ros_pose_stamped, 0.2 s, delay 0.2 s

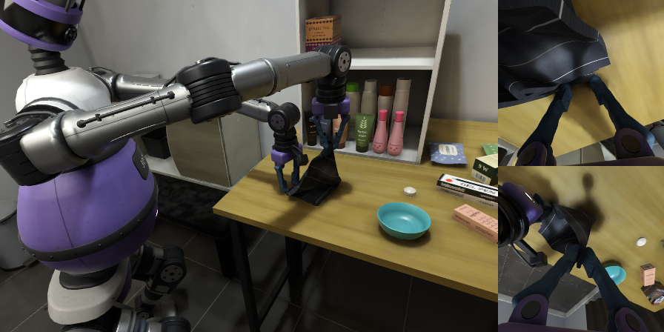R 671 -167 160, 2 0 -100, 90 -44 1, 2. L 575 -99 18, 1 -3 -100, -90 -43 0, 32. Camera 334 -808 510, 15 86 -49, 96 -24 -12
right_pose: {position: {x: 0.6711, y: -0.1675, z: 0.1602}, orientation: {x: 0.848, y: 0.530, z: 0.007, w: 0.004}}
right_gripper: {position: 0.0023}
left_pose: {position: {x: 0.5754, y: -0.0991, z: 0.0183}, orientation: {x: 0.845, y: -0.534, z: 0.013, w: 0.009}}
left_gripper: {position: 0.0319}

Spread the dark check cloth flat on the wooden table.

right_pose: {position: {x: 0.6711, y: -0.1674, z: 0.1601}, orientation: {x: 0.847, y: 0.531, z: 0.007, w: 0.004}}
right_gripper: {position: 0.0042}
left_pose: {position: {x: 0.5793, y: -0.0978, z: 0.0143}, orientation: {x: 0.845, y: -0.534, z: 0.016, w: 0.008}}
left_gripper: {position: 0.0119}
